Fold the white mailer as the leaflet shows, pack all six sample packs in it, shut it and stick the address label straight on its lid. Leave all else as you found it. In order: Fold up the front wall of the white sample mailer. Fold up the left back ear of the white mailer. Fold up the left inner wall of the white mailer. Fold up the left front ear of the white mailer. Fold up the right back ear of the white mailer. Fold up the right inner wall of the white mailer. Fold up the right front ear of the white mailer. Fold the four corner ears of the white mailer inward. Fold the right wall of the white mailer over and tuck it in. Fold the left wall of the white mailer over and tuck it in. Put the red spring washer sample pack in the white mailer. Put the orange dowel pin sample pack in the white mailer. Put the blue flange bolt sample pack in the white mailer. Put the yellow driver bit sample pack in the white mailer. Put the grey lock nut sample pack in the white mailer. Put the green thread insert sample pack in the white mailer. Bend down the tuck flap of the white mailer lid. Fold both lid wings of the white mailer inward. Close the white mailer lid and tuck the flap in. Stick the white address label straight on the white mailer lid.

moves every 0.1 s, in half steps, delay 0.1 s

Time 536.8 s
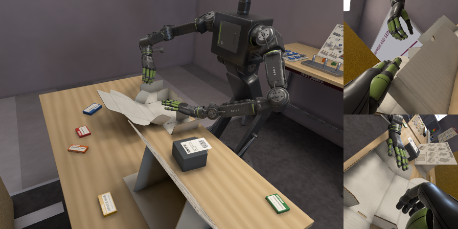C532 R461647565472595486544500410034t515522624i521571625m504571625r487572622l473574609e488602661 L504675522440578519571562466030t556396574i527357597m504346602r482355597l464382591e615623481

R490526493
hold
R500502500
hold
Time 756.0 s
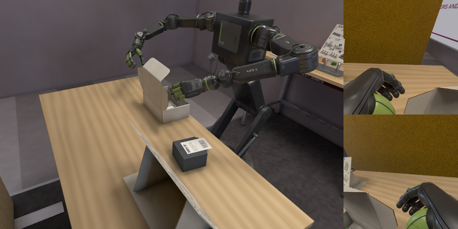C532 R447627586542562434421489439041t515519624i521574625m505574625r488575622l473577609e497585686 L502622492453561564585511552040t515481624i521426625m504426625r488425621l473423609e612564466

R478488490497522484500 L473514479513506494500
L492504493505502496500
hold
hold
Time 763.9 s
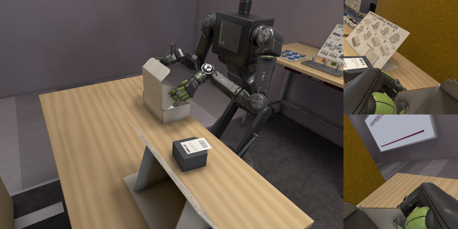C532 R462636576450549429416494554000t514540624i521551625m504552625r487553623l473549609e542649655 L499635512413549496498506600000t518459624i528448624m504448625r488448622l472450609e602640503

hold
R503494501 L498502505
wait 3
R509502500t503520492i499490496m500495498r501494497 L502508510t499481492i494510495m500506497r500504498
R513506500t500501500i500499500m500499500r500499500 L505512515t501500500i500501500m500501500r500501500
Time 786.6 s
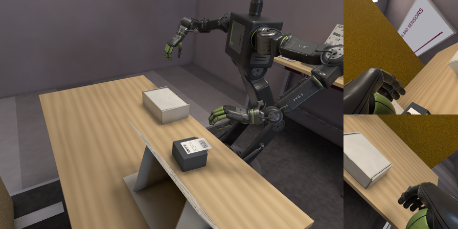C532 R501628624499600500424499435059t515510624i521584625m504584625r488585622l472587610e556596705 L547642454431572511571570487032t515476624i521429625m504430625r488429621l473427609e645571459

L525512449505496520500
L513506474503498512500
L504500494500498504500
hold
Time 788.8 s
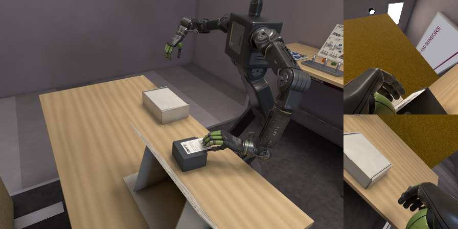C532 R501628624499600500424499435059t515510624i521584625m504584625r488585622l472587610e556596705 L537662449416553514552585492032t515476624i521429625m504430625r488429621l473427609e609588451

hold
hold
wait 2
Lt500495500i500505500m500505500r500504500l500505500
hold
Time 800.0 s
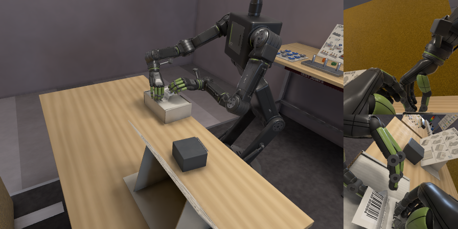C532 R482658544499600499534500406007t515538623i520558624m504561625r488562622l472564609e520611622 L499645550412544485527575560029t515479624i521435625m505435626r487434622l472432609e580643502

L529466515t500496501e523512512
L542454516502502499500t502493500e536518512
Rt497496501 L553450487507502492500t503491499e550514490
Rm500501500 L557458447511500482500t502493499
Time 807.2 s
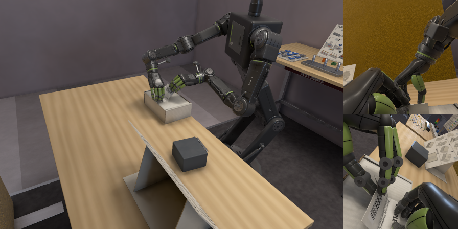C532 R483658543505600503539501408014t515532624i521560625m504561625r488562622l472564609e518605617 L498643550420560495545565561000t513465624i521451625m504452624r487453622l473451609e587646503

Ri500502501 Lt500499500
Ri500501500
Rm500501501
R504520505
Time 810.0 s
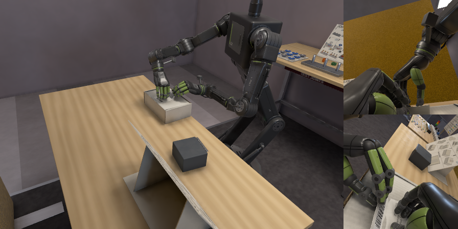C532 R489658547502600501539500408015t516531625i521560625m504561625r488562622l472564609e519611628 L502651553408536487526583549001t512467625i521451625m504451625r487452623l473451609e590647504

hold
R501520502m500501501 Lt501498500
Rt498502499i500501501
hold
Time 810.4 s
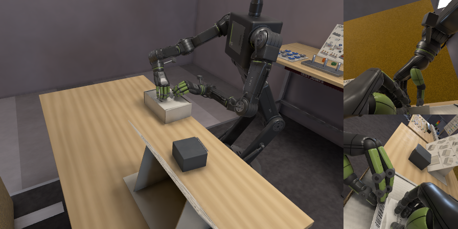C532 R489658547501600500539500408015t516531625i521561625m504561625r488562622l472564609e519611628 L502651553408536487526583549001t512467625i521451625m504451625r487451623l473451609e590647504

Ri500502501
hold
Rt497503500
Rt497504500
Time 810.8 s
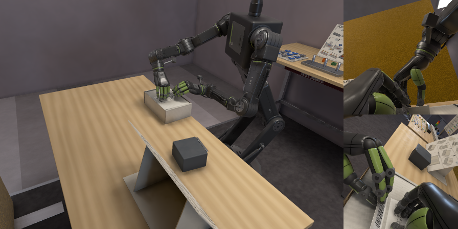C532 R489658547501600500539500408015t516531624i521560625m504561625r488562622l472564609e519611628 L503650553408536487526583549001t512467626i521451625m504451625r487451623l473451609e590647504

Ri499503501
hold
Rt496503499 Lt501498500r500502499
Lt500499500r500501500
L501498502t500501500i500499500m500499500r500499500l500499500
Rt496504499 Lt500504500i500496500m500496500r500497500l500496500
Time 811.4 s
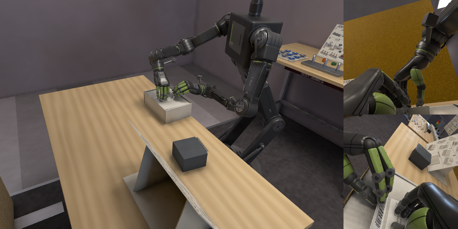C532 R489658547501600500539500408014t516532624i520561626m504561625r488562622l472564609e519611628 L503650553408536487526583549002t511468626i521451625m504451625r486450623l473451609e590647504

Ri501503501 Lt501505499i500494500m500494500r500495500l500495500
Ri501503500 Lt503507499i500489501m500488501r500487499l500486500
Lt505504499r501490499
Lt506501499i500494501r501492499l500492500
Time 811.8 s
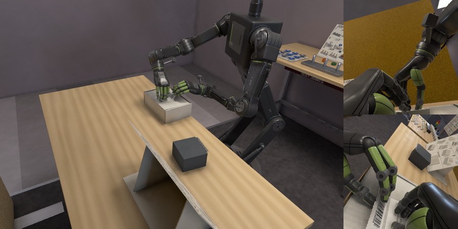C532 R489658547501600500539500408014t515533624i521562625m504561625r488562622l472564609e519611628 L503650553408536487526583549019t511474625i521441625m504440625r487440622l473439609e590647505

Lt507498499i500497500l500496500
Lt507497499m500499500r500499500
L503498501
R503518501t496503499 L506498504t506497500
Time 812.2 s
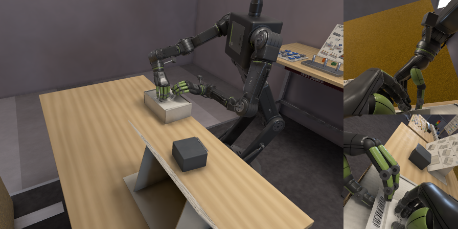C532 R489658547501600501539500408014t515533624i521562625m504561625r488562622l472564609e519611628 L503651553408536487526583549021t514473624i521438625m504438626r487437622l473435609e590647504

Rm500502501 L510498507t506496500
L514498511
Ri500501501 L519498513t503496500
Rt496502499i500500501 L520500511t497498500
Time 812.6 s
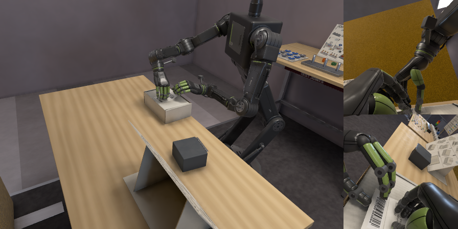C532 R489658547501600500538500408014t515533624i521562625m504561625r488562622l472564609e519612628 L505651555408536487526583549017t519470624i521438625m504438626r487437622l473435609e592648505

Rm499502501 L521498512
R501518502502500499500 L522498514t497499500
R502518504t500500501 L522498514e504504505
L522494514e503502503
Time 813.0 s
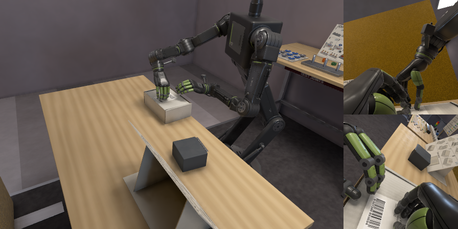C532 R489658546501600500539499408011t512534624i521560625m503561625r488562622l472564609e519612628 L510651558408537487526583549016t515469624i521438625m504438626r487437622l473435609e594649507

Rt501499501i500503501 L519492513
Rt502498500m500502501 L512496508
hold
Rt503497501m501502501
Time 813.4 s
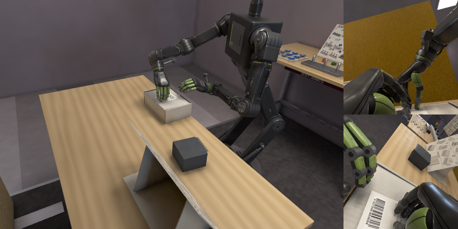C532 R489658546501600500539499408012t513534624i521560625m504561625r488562622l472564609e519612628 L513650560408536487526583549016t515468624i521438625m504438626r487437622l473435609e595649508

Rt503497501
Rt503497501i500504500
Rt504497501
Rt504496502
L500500500
Rt504495502i500502501
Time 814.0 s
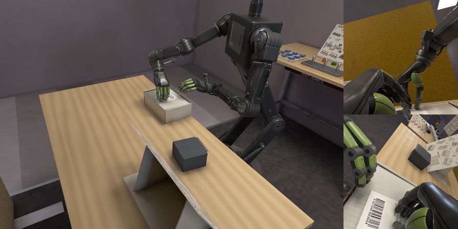C532 R489658546501600500539500408013t514535624i521563625m505562625r488562622l472564609e519611628 L512650559408536487526583549016t515468624i521438625m504438626r487437622l473435609e595649508

Ri500501501
Rt505494502i500500501m499502502
Rt505494501
Rt505494501 L504494485503504492500
Rt505494501i500501500m499502501 L511486457507508477500
Ri500501500 L513482437511512466500
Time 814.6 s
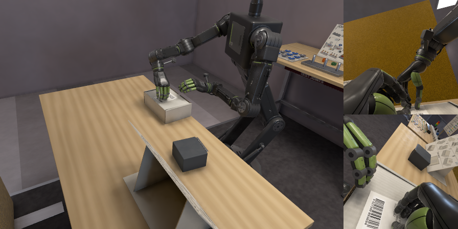C532 R489658546501600500539499408014t516532624i521562626m504561626r488562622l472564609e519612627 L513649557409541489531581550016t515468624i521438625m504438626r487437622l473435609e597648502

Rt503495501i500501500 L508486430512514464500e520462409
Ri499500500m500502501 L500496432512514464500
Rt502495501i499500500 L493506431512514464500
Ri501500500m500503501 L490512439509512467500
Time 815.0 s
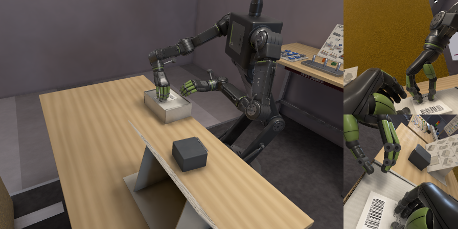C532 R489658546501600500539500408014t516532624i521562626m504561625r488562622l472564609e519611627 L514648544421562501553567552016t515468624i521438625m504438626r487437622l473435609e600641488

Ri501500500 L490516454506510475500
Rm500503501 L492520473504506485500
Rt501496501 L497522488
L499518498
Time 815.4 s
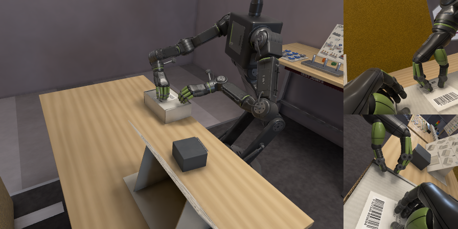C532 R489658546501600500539500408015t516532624i521561625m504561625r488562622l472564609e519611627 L513654534435575511569552550016t515468624i521438625m504438626r487437622l473435609e601632475

Rt500496501m500503501 L501510502
hold
Lt499502501
hold
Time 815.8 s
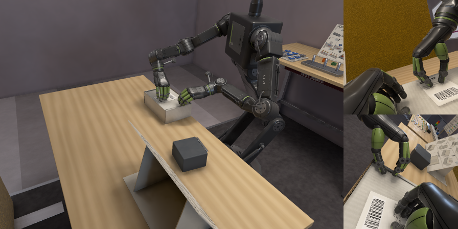C532 R489658546501600500538500408015t516532624i521562625m504562625r488562622l472564609e519611627 L513655534435575511569552550014t516467624i521438625m504438626r487437622l473435609e602632475

Rt499496501 L499504503
L498510501t499503501
L498512501
L498512501t498505501
Ri499500500 Lt497507501
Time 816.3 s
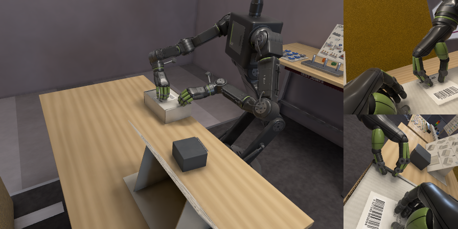C532 R489658546500600500538500408015t515532624i521561625m504562625r488562622l472564609e519611627 L513656534435575511569552550011t517464623i521438625m504438626r487437622l473435609e602632475

L498512501t496508502
Lt496510502
Rt499496502m501502502 L498512501t495511502
L496512500t495513502
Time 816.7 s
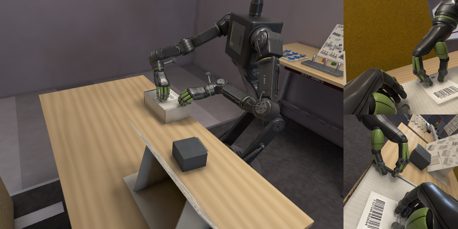C532 R489658546500600500539500408015t515532624i520561625m504562625r488562622l472564609e519611627 L513656534435575511569552551011t517463623i521438625m504438626r487437622l473435609e602632476

Ri501500500 Lt494514503
Lt494515503
Rt500496501 Lt494515503
Rm500502501 Lt493516503
R503518507t500496500 L498514501t493517503
R511514506m499501500 Lt493518503
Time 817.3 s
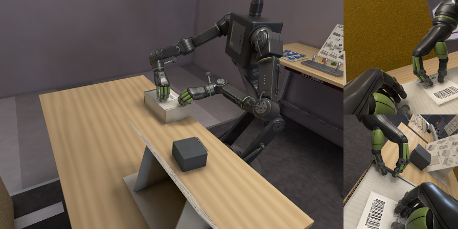C532 R489658546500600500538500408014t515533625i521561625m505562626r488562622l472564609e519612628 L513656534434575511568553551012t517464623i521438625m504438626r487437622l473435609e602632476

R521512508 L498516501t493519503
R530512508 Lt492519502
R536512512t504498501 L498516501t492520502
R538512516t505499501 L498514501t492521502
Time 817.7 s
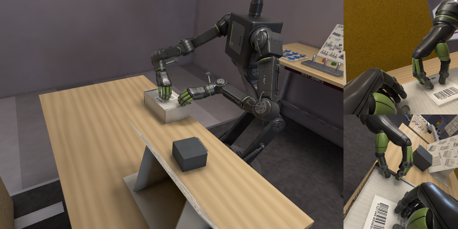C532 R494658547500600501538501408017t511530625i521561625m504562625r488562622l472564609e520614632 L513656534434575511568553551012t516465623i521438625m504438626r487437622l473435609e602632475

R534512517t505501500 Lt492521502
R531512521 Lt492522502
R530514522t506501500
R527512521t505501500m500499500 Lt492522502
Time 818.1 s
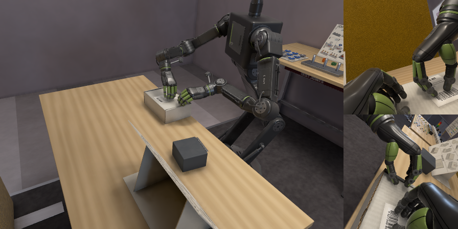C532 R500658550500600500539500408015t513531624i521561625m504562625r488562622l472564609e522617637 L512656534434575511568553551014t516467623i521438625m504438626r487437622l473435609e602632475

R522512519t505500500 L501514502
R514512516 Lt492522502
R506512513t504499501 Lt492522502
R504512509m501501501
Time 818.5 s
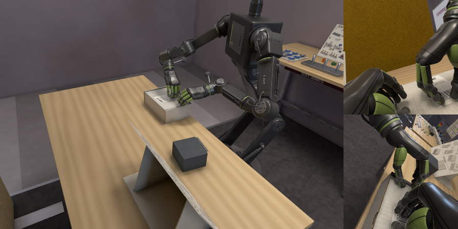C532 R503659552500600500538500408013t517533624i521561625m504561625r488562622l472564609e523618641 L512655534434575511568553551015t515467624i521438625m504438626r487437622l473435609e602632476

Rt501498501
Rt501498501
Rt500497501 Lt492522502
R499512507
R492514512t500496501m500502501
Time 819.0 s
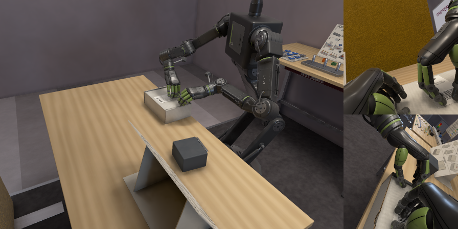C532 R503659553501600500538500408012t517534624i521561625m505561625r488562622l472564609e523618641 L512655534434575511568553551015t515468624i521438625m504438626r487437622l473435609e602632476

R482514513
R470516507t499495501i499500501 L503514501500500496500t491522502
R462516500t497494501m499501501
R459516492m499501501 L501516502t491522502
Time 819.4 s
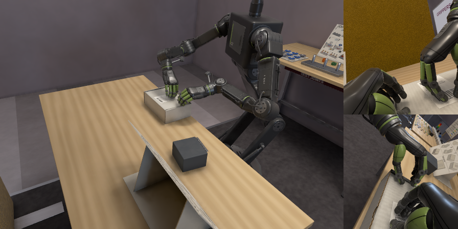C532 R499658553501600500539499408012t519534624i521560626m504561625r488562622l472564609e522617639 L512655534435575511568552551015t515468624i521438625m504438626r487437622l473435609e602632475

R458516486t495494501i500501500
R459516483t494495501i500502500
R459516482t493495501
R459516482t492496500i500502500
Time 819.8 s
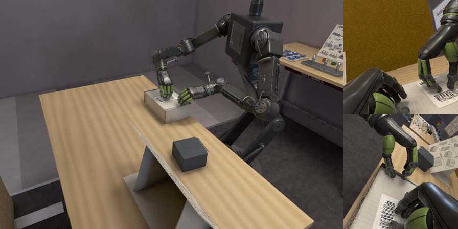C532 R491658549502600501539500408014t519532625i521561625m504561625r488562622l472564609e520613631 L512655534434575511568552551015t515467624i521438625m504438626r487437622l473435609e602632476

R462516480t491496500i500502500m500502501
R465518481t491497500
R468516482t491498500 Lt492523501
R473516484t494499500m500502501
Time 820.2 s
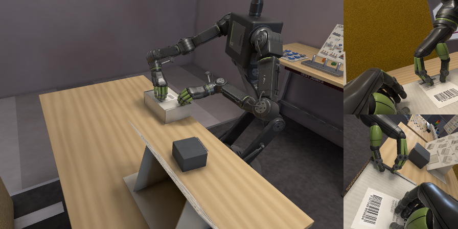C532 R485658545502600501539500408016t515530625i521562625m504560625r488562622l472564609e519609622 L512655534434575511568553551014t515467624i521438625m504438626r487437622l473435609e602632476

R479516488t499506498i500498499m500500501
R483516492t499507498i500497499m500499499
R488516497
Rm500501500 Lt493523501
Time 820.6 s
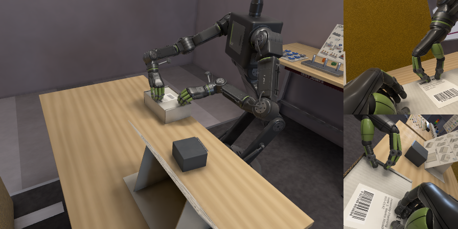C532 R482658543501600501539500408011t518534623i521559624m504559624r488562622l472564609e519607618 L512655534435575511568552551015t515467624i521438625m504438626r487437622l473435609e602632475

Rt498502500m500501501
hold
hold
R498472510t498499500i500502501m500503501r500502500l500502501 L509474496t493538499i500487500m500486500r500487500l500488500
R493434523500504500500t497489502i500512502m500512502r500510501l499510501 L517436488498504501500t494549496i500478500m500482500r500479500l500483500
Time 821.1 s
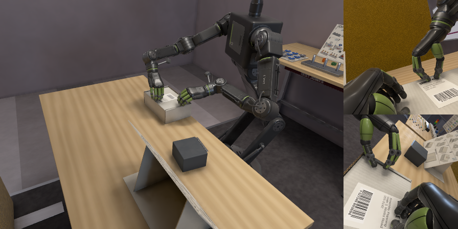C532 R482657544501600501539501408010t517535623i521560624m504560625r488562622l472565609e518606619 L513654533435576511569552551029t513478625i521435625m504435626r487434622l472432610e602632475

R487420548498516501500t498478501i500521501m500516501r500513500l499518501 L528424470493514514500t497539494m500484500l500484500
R485436577498526501500t499477501i500521500m500519500r500517500l499518500 L540434458490526526500t504500500m500489500r500490499l501492500
R481448594498530501500m500515500l501512499 L548442447489534534500t505481503l500495500
R477452594498530501500r500509499 L548446445487534534500t505479503l500496500
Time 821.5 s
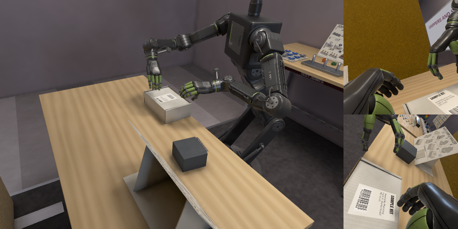C532 R477642557500600500523500403055t515512625i521582625m504581626r488580622l472585610e516606637 L519639524426565518566565536071t513502624i521416625m504416626r487416622l473416610e612613460

R474456593500528500500i500502500l501502499e501488583 L538458454490530526500
R474460593500528500500 L527472468493522519500
R472458594500530500500r500501500 L515484484496512511500t500498500
R475460590500528500500
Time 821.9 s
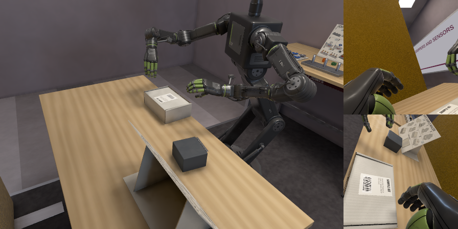C532 R471633577500600500501500400060t515509625i521584625m504584626r488584621l473587609e517604655 L526633516421555527561576521061t515491624i521416625m504415626r487415621l472413610e618593452

R479464575500524500500 L501498502
R487474554500518500500
R494484529500510500500
hold
